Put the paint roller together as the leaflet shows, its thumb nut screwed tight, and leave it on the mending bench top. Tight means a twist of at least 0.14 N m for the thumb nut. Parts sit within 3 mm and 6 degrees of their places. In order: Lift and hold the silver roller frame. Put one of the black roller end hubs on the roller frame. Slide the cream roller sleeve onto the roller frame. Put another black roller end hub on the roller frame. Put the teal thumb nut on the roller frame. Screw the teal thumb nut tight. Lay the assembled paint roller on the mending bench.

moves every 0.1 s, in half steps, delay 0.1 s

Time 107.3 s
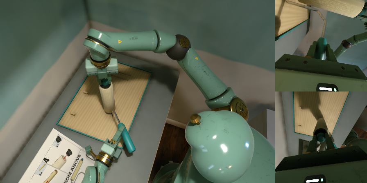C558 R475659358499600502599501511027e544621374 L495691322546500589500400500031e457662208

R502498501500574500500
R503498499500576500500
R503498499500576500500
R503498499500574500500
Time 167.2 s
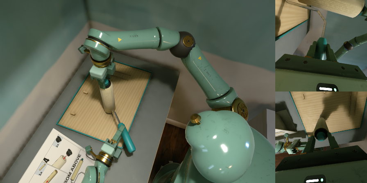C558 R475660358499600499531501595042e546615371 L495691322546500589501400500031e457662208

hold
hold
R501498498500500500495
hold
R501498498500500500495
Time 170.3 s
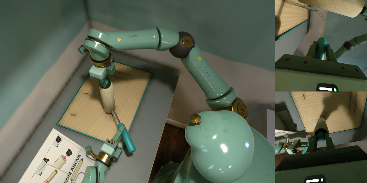C558 R475660358500600499533501594027e546616371 L495691322546500589500400500031e457662208

R503498499500530500500
R502498501500532500500
R500498500500532500500
R503498499500532500500
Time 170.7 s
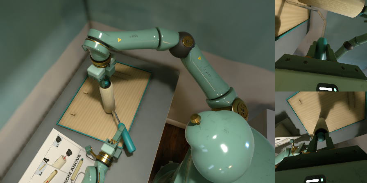C558 R475660358499600499553501585027e546616371 L495691322546500589500400500031e457662208

R503498499500532500500
R503498499500530500500
R501498498500530500500
R501498498501532498500
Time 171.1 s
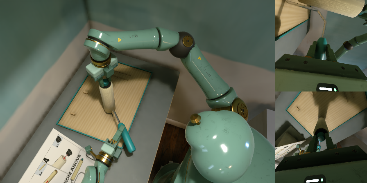C558 R475660358499600499571501570027e546616372 L495691322546500589501400500031e457662208

R503498499501532498500
R502498501500530500500
R502498501500530500500
R502498501500532500500
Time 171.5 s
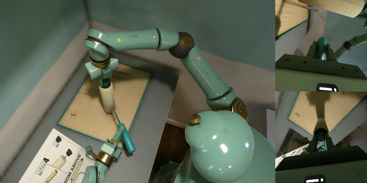C558 R475660358499600500585501552027e545616372 L495691322546500589500400500031e457662208

R503498499500532500500
R503498499500530500500
R503498499500530500500
R500498500501524498500
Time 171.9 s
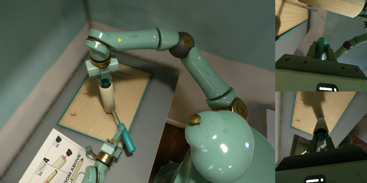C558 R475660358499600500595501531027e546617372 L495691322546501589501400500031e457662208

R500498500501512498500
hold
hold
R503498499500506500500
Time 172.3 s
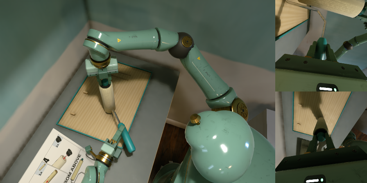C558 R475660358499600500598500520027e545617372 L495691322546500589500400500031e457662208

R503498499500532500500
R502498501500560500500
R502498501500576500500
R502498501500578500500
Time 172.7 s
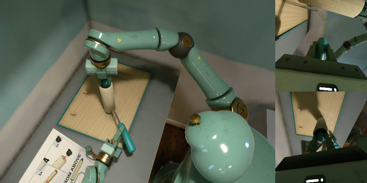C558 R475660358499600500600501498027e545617372 L495691322546500589500400500031e457662208

R501498498501578498500
R501498498501580498500
R501498498500580500500
R503498499500580500500
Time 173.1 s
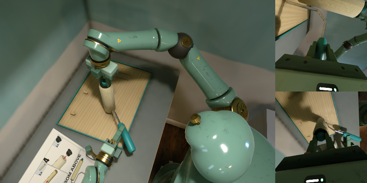C558 R474660359500600501582501443027e545618372 L495691322546500589500400500031e457662208

R503498499500576500500
R501498498500476500500
hold
hold
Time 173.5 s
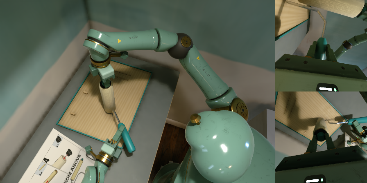C558 R475660359500600501562501421028e545618372 L495691322546500589500400500031e457662208

hold
hold
R501498498500500500515
hold
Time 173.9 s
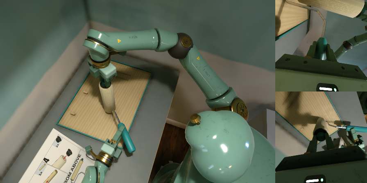C558 R475660359500600501570501429032e545618372 L495691322546500589500400500031e457662208

hold
R502500501
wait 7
R503498499500490500500
R503498499500466500500
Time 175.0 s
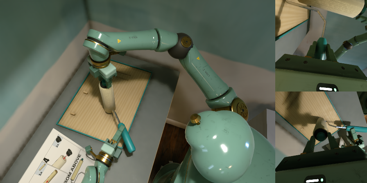C558 R475660359500600501570501429042e545618372 L495691322546500589500400500031e457662208

R500498500500446500500
R500498500500438500500
R501498498500438500500
R503498499500438500500
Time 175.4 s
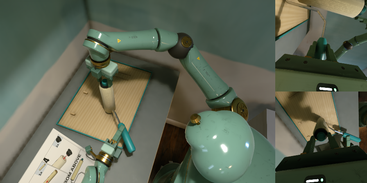C558 R474660358500600501590501456042e545617372 L495691322546500589500400500031e457662208

R503500499500438500500
R500500500500438500500
R500498500500438500500
R501498498500448500500
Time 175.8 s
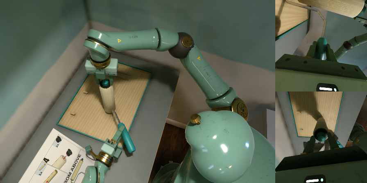C558 R474660358499600501600501501042e545617372 L495691322546500589500400500031e457662208

R501500498500472500500
R500500500500490500500
R502498501
hold
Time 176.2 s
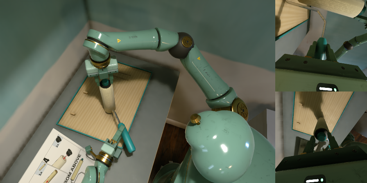C558 R474660358499600501597500525042e545616371 L495691322546500589500400500031e457662208

hold
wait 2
R501500498500502500495
hold
hold
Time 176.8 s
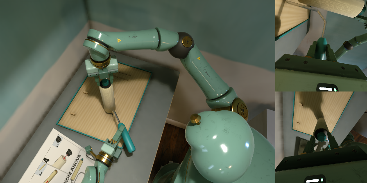C558 R475660358499600501597500525042e545616371 L495691322546500589500400500031e457662208

R502498501500500500495
hold
R502498501500500500495
R501498498
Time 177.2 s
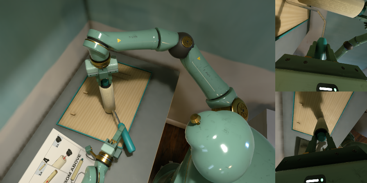C558 R475660358499600501597500525032e545616371 L495691322546500589500400500031e457662208

R501498498500500500495
hold
R501498498500500500495
hold
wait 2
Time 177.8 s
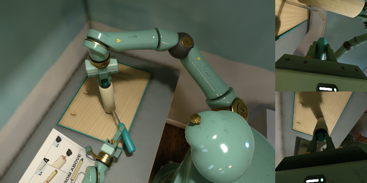C558 R474660358500600501597500525027e545616371 L495691322546500589500400500031e457662208

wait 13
R503498499499502502500
R503498499499510502500
R500498500500520500500
R500498500500522500500
R501498498500500500500
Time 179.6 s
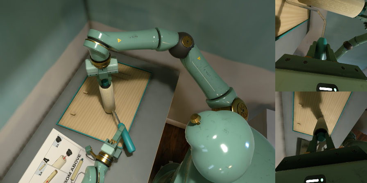C558 R475660358499600500598501521027e545616371 L495691322546500589500400500031e457662208

hold
hold
hold
hold
R503498499500498500515
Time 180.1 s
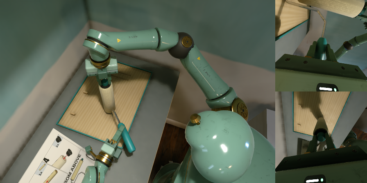C558 R474660358500600501598500518027e545616371 L495691322545500589500400500031e457662208

hold
hold
hold
hold
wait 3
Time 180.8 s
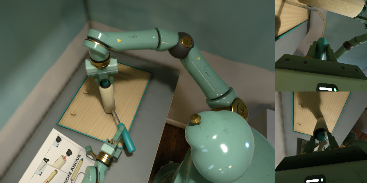C558 R475660358500600500598500519042e545616371 L495691322546500589501400500031e457662208

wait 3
R500478500
R500456500
R504450500
R508458506500500500505
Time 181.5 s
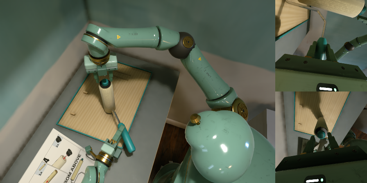C558 R474654358500600500598500519042e545614369 L495691322546500589501400500031e457662208

R520472523
R535486543500500500508
R550494563
R558496574500502500504
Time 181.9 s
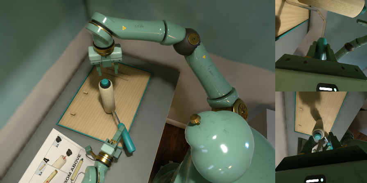C558 R479649365499600500598501519052e549611371 L495691322546500589501400500031e457662208

R559496572
R555496566500500500505
R550502562
R548508558501500498504
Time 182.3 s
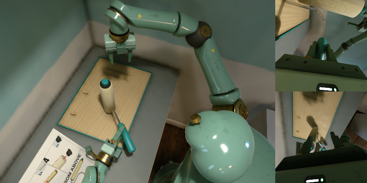C558 R491649380499600500598501518061e561611380 L495691322546500589501400500031e457662208

R548514558
R547518555500500500505
R543520549
R537520542
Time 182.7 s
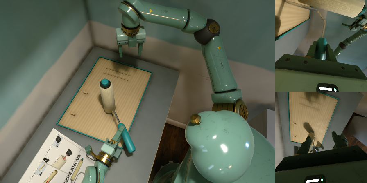C558 R501652392499600500598501518070e571613387 L495691322546500589501400500031e457662208

R528516533
R520512523
R510506511
hold
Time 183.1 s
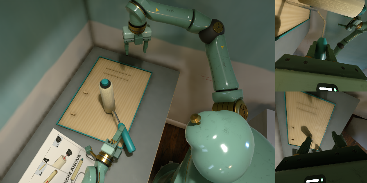C558 R506656399499600500598501518070e577616391 L495691322545500589501400500031e457662208

hold
hold
L499496497497502505500
L496494494495502511500
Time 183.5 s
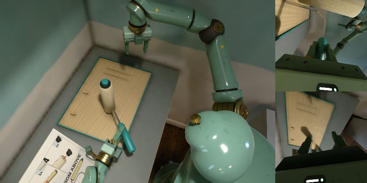C558 R506656399499600500598501518070e577616391 L495691322546501589501400500031e457662208

R503498499 L494494490493502519500
L494496488492504525500
L493500488492506527500
L493504488493506528500
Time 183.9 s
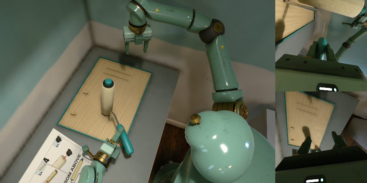C558 R506656399499600500598501518070e577616391 L493691320547514587515401507031e457654207

L491506487493504528500
L493506488492504527500
L493510488492504527500
L493512488493506528500
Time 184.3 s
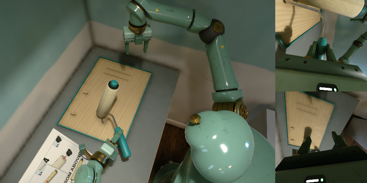C558 R506656399499600500598501518070e577616391 L491693317546530584535407514031e458642208

L491516487493506528500
L491516487493504528500
L491518487493504528500
L493520488493504528500
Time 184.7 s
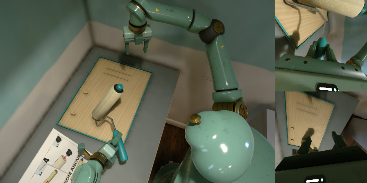C558 R506656399499600500598501518070e577616391 L489697314541544580553417518031e459634210

L492522489493504528500
L490522489493504528500
L491522487493504528500
L491520487495504529500
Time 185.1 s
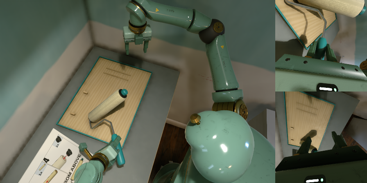C558 R506656399499600500598501518070e577616391 L487702312533556576570431521031e461628213

L490520489495504529500
L490520489494504526500
L491520487494504526500e500498500
L493520488495504529500e495512496
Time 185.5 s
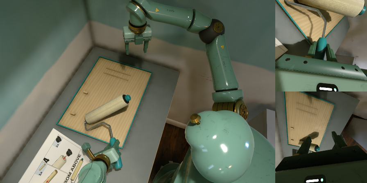C558 R506656399499600500598501518070e577616391 L485707310523566572583448522031e462624216

L493522486495506529500
L493522488497504530500
L493524488496504527500
L490524489496504527500e486540491
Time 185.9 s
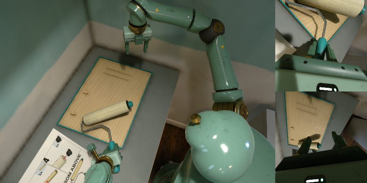C558 R506656399499600500598501518070e577616391 L483713307510573568592468521031e461627216

L490524489497504530500
Re499502502 L491524487498504528500e487548490
L492522489499504526500
L494520490499502521500e491544491
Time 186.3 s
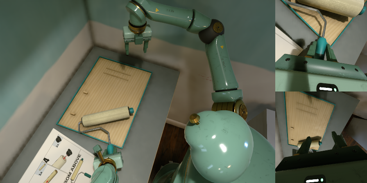C558 R506656399499600500598501518070e577616391 L481718305498576565597486520031e458635215

L494516493499502517500
L494512495498500513500e494532493
L499504497501500507500
hold
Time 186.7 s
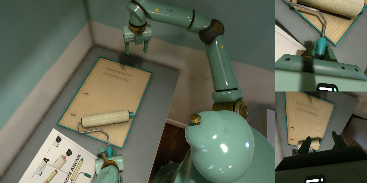C558 R506656399499600500598501518070e577616391 L479722303488577563598500519031e457642215

hold
hold
L501498498504500502500
hold
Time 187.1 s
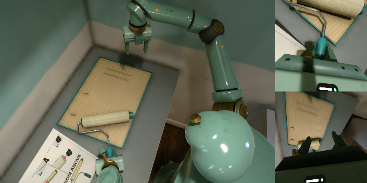C558 R506656399499600500598501518070e577616391 L479722303488577563598500518031e457643214

hold
L500498500
L500500500504500500500e499522488
L501502498e498532481
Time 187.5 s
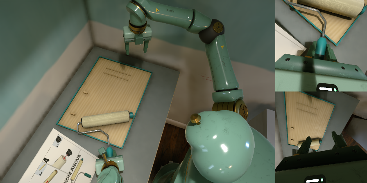C558 R506656399499600500598501518070e577616391 L479723303488576564598500518031e457644214

L501502498e499530484
L502500501504500502500e502524487
Le501520489
L501500498
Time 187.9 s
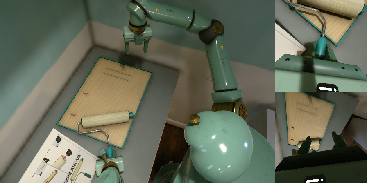C558 R506656399499600500598501518070e577617391 L479724303487575565598501519031e456649211

hold
L500500500e501510494
L501498498
L501496498
